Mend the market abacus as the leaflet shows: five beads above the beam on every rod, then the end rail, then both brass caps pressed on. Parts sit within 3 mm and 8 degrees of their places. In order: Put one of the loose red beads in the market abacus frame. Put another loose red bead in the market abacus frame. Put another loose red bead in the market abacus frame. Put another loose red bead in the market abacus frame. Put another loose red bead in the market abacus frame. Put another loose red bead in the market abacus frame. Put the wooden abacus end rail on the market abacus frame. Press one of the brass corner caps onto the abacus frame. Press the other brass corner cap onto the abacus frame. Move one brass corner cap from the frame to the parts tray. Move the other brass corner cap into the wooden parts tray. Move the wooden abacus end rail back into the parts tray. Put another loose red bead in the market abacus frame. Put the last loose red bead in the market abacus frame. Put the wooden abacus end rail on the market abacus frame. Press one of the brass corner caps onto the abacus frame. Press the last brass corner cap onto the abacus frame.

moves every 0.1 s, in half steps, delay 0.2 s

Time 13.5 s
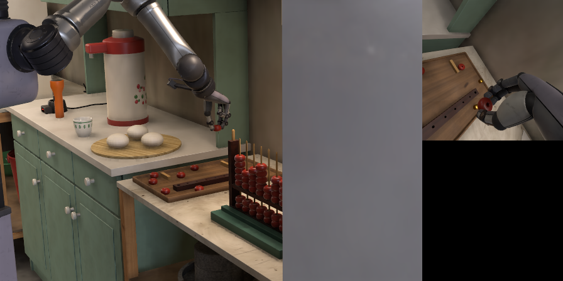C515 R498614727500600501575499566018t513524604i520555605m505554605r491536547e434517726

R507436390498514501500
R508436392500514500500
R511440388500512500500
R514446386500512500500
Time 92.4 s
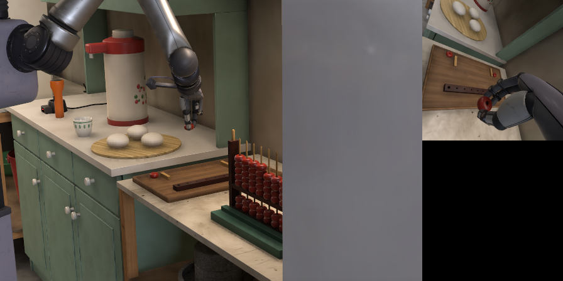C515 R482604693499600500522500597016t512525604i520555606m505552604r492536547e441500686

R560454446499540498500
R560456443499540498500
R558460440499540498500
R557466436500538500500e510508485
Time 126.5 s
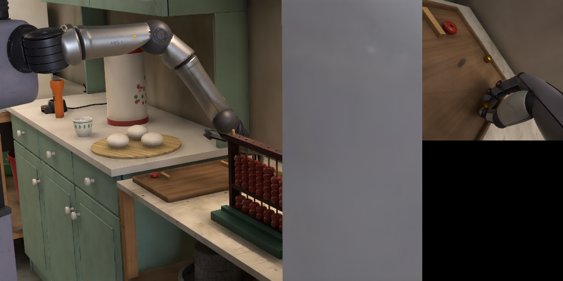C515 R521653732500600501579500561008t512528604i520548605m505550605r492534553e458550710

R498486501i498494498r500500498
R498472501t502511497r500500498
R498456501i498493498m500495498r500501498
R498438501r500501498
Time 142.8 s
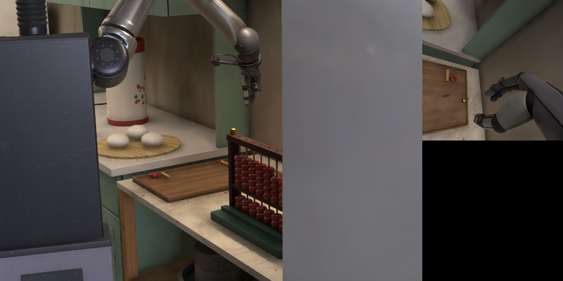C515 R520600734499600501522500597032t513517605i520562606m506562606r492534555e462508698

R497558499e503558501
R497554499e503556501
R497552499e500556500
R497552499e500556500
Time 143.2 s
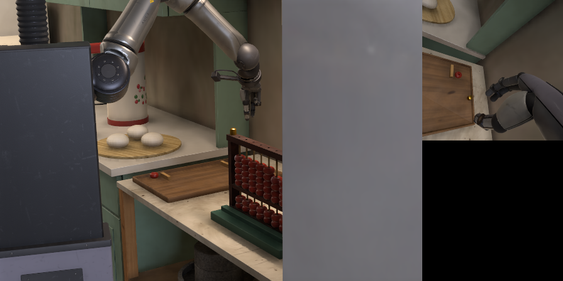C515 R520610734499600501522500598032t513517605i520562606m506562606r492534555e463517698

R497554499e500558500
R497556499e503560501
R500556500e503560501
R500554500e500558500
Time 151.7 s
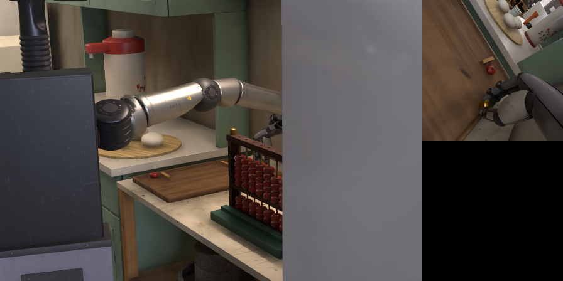C515 R531648757499600500432499573008t512529605i520549606m506550605r492535548e488587704

R497436499e500444500
R497440499e500444500
R497438499e502440499
R496434497e502438499
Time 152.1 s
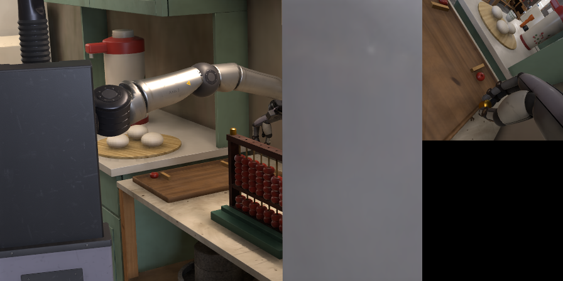C515 R531637757499600500432499573008t512529605i520549606m506550605r492536547e488577704

R496434497e502438499
R496432497e500438500
R497438499e500444500
R497438499e500444500
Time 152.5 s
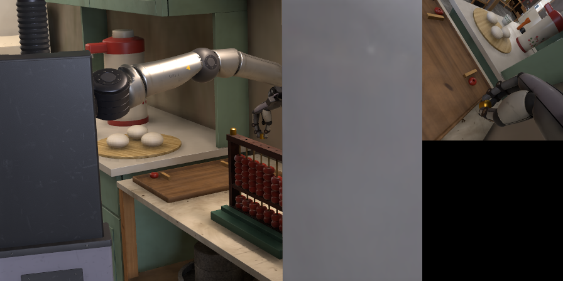C515 R531628757499600500432499573008t512529605i520549606m506550605r492536547e488567704

R497440499e502444499
R496436497e502440499
R496436497e502440499
R496438497e502442499
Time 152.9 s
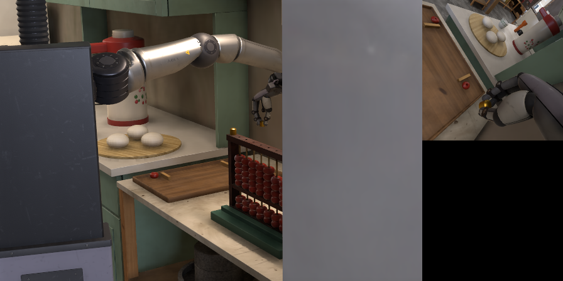C515 R531618757499600500432499573008t512529605i520549606m506550605r492536547e488558704

R496446497e502448499
R497456499e502456499
R499470498
Rt503510497i499494498
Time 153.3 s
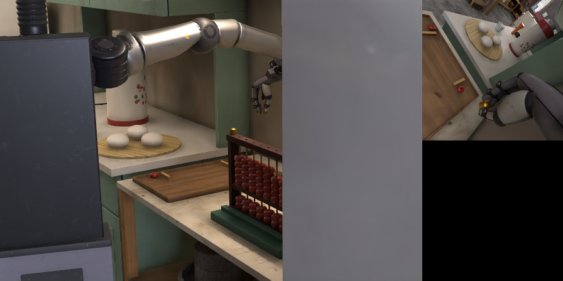C515 R531609757499600500432499573008t512529605i520549606m506550605r492536547e488548704

hold
R496496497
hold
hold
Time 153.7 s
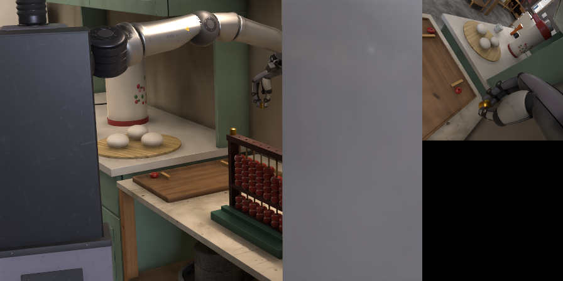C515 R531606757499600500432499573008t513529605i520549606m505550605r492536547e489545704

hold
hold
R497496495
R496494488
R495488478
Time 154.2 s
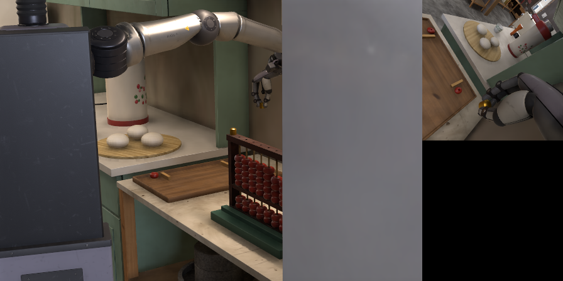C515 R531606757499600500432499573008t513529605i520549606m505549605r492536547e489544704

R495482469
R494474458499508498500
R493470449499516498500
R491464437500526500500
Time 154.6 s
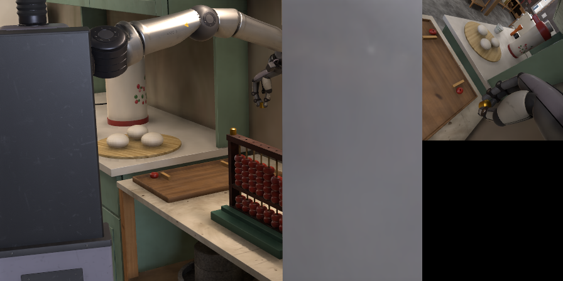C515 R531605755499600500432499573008t513529605i520549606m505549605r492536547e488540704

R489460424500532500500t501512496i498493497
R489458415500536500500t502513495i498492497
R490458408500538500500t502515495m499494498
R490462408500538500500m499494497e470424469
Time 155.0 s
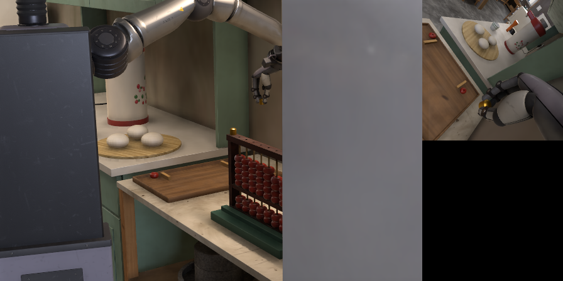C515 R530600746499600500440499580007t513529605i520549606m505549605r492536547e485526702

R491466407498538501500t502514495
R493468406498538501500e467448484
R495470405497538499500
R495474405499540498500e470468498
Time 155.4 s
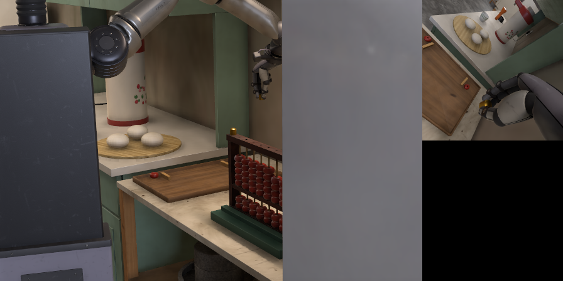C515 R529594732499600501458499591007t513530604i520549605m505549605r492536547e479513697

R496478407500540500500e473478505
R498484406500538500500
R499488405498538501500
R499490405498538501500e493492495
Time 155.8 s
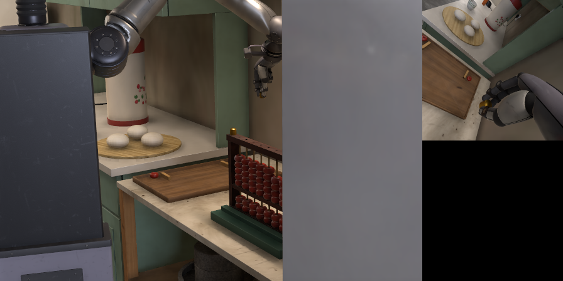C515 R529590717499600500478499597007t513530604i520549605m504550605r492536547e474507696

R500492402498538501500t501509497i498493497m501496498e496502505
R500494402500538500500
R499494403499538498500
R499496403499540498500i499494498m500496499
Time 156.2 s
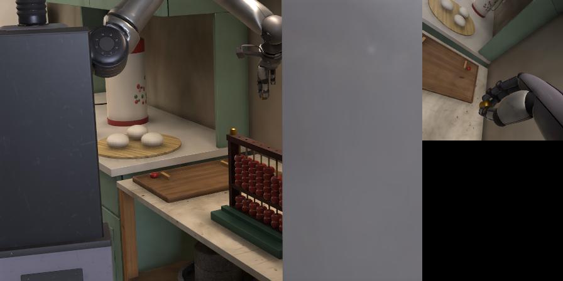C515 R529589702499600500498500600007t513530604i520549605m505549605r492536547e472505696

R499496403499540498500
R500496402500540500500
R500496402500538500500e524514490
R501496404498538501500e529524498
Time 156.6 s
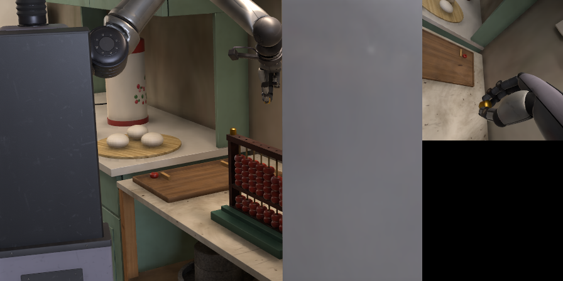C515 R530588687500600500520500598007t512529604i520549605m505550605r492536547e473505695

R502498406498538501500
R505498407498538501500
R505498407499538498500e536530487
R504498405499538498500e540538490
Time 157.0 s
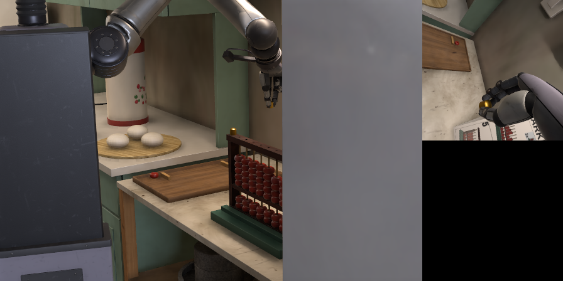C515 R530588672499600500540500592007t512529604i520549605m505550606r492536547e477508693

R503498403499540498500
R503498403500540500500e546550485
R503496403500540500500e547556482
R505496402498538501500e550568483
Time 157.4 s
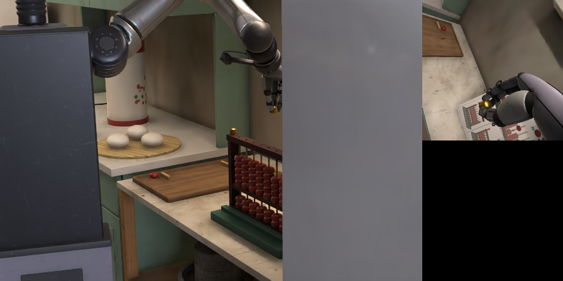C515 R532588657500600500558500582007t512529604i520549605m505550606r492536547e483513691

R507494403497538499500e549568476
R508496405499538498500e550576471
R508498405499538498500
R509500407500536500500e546584460
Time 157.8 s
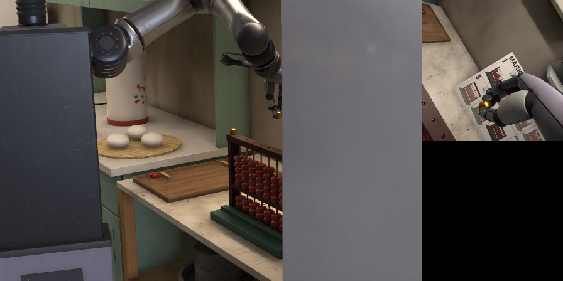C515 R533587641499600500574500568007t512529604i520549605m505550606r492536547e490522689

R511500406500532500500e544594451
R512502408500524500500e542606442
R509504411t503511497m500495498
R506514422t503512496i498493497m500494497
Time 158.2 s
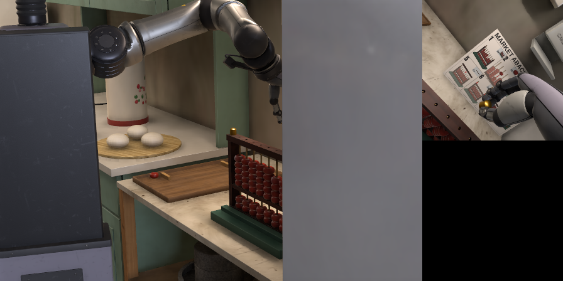C515 R535587627499600500586500552007t512529604i520549605m505550606r492536547e498535683

R500524436t503513496i498492497m500493497
R500534457499500498500t502514495
R499536476t502512496i498493498m499494497
R497532490t501510497i499494498m499495498
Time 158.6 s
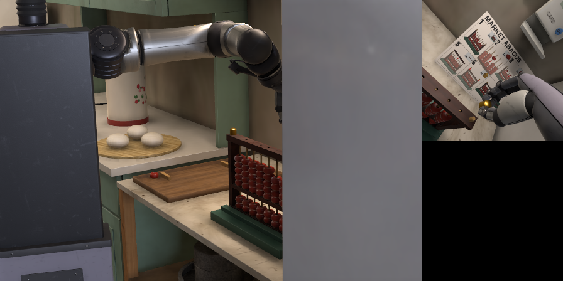C515 R537589613499600501589500546007t513529604i520549605m506550605r492536547e503550672

R496524497
hold
R496506502i498494498
hold
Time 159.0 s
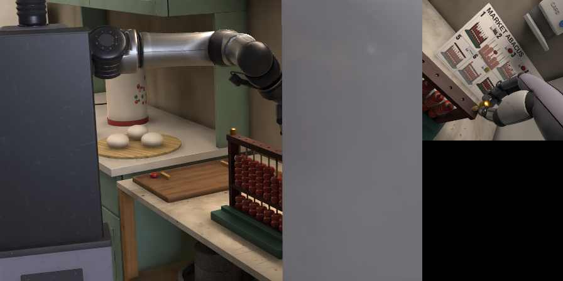C515 R537595610500600500589500546007t513529604i520549605m505549605r492536547e503553669

hold
hold
hold
hold
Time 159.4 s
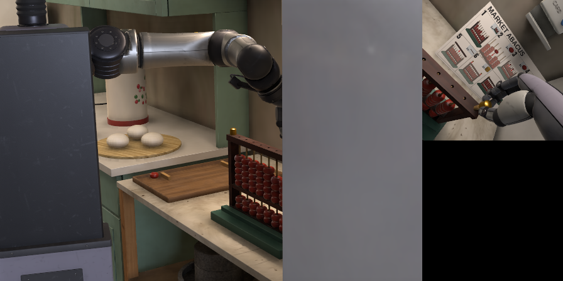C515 R537596610500600500589500546007t513529604i520549605m505549605r492536547e503553669

hold
R497498504
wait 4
R498500501
R498504501
R496506502
R496506502
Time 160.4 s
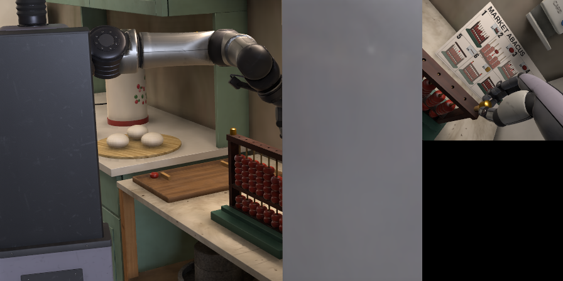C515 R537596610500600500589500546007t513529604i519549605m505549605r492536547e503553669

R496504502
hold
hold
hold
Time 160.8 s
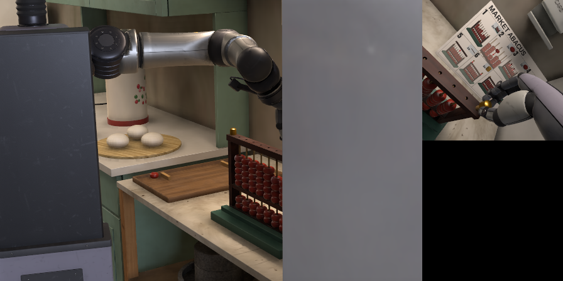C515 R537597610500600500589500546007t513529604i519549605m505549605r492536547e503553669

R497500499
hold
R496502500
R496504502t500509497
R496508502
R499508503
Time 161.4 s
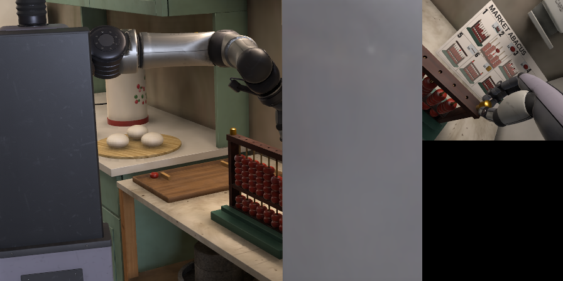C515 R537597610500600500589500546007t513529604i519549605m505549605r492536547e503553669

R499508503
R498510501t501511497
R498510501t502513496i499494498m500494497
R498510501t502514495
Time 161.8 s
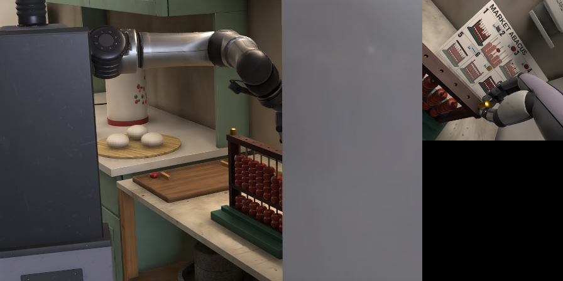C515 R536598610500600500589500546007t512529604i519548605m505549605r492536547e503553669

R498510501t502515495i499494498
hold
hold
hold
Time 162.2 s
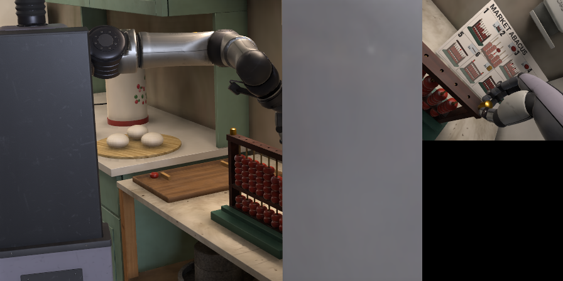C515 R536599610501600500589500547007t512529604i519548605m505549605r492536547e503553669

R498506501
R498504501
R499500498
R498498501
R496492500
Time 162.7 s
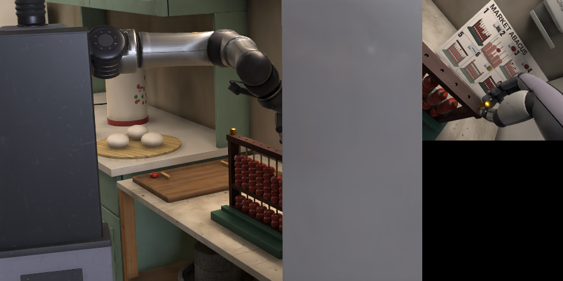C515 R536599610500600500589500547007t512529604i519548605m505549605r492536547e503553669

R495488503t502509497i499494498m500494498
R496490502
hold
hold
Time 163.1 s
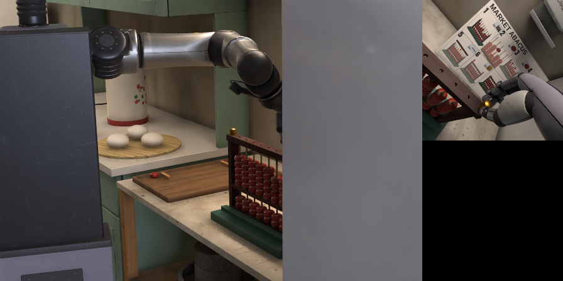C515 R537598610500600500589500546007t512530604i520549605m505550605r492536547e503553669

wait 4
R499500503
hold
hold
R499500503
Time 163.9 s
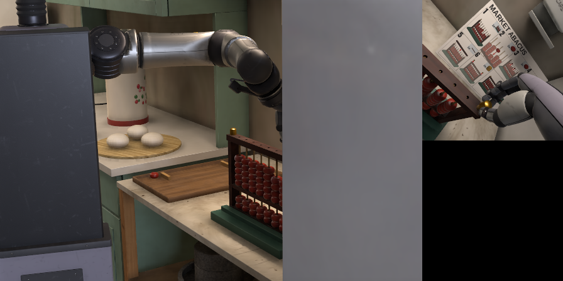C515 R537598610500600500589500546007t512529604i520548605m505549605r492536547e503553669

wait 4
R496500502
hold
R497502499
hold
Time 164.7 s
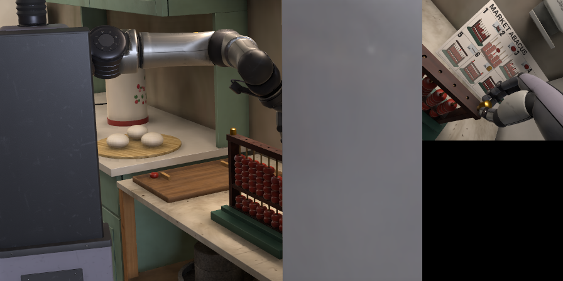C515 R537598611500600500589500546007t512529604i520548605m505549605r492536547e503553669

R497502499
R496502502t503510497
hold
hold
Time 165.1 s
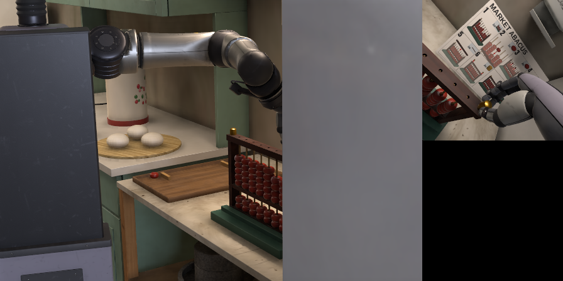C515 R537599610500600500589500546007t512529604i520548605m505549605r492536547e503553669

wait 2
R496500502t502514495i498493497m500494496
R496502502t502515495i498492497m500493496
R496506502
R496506502
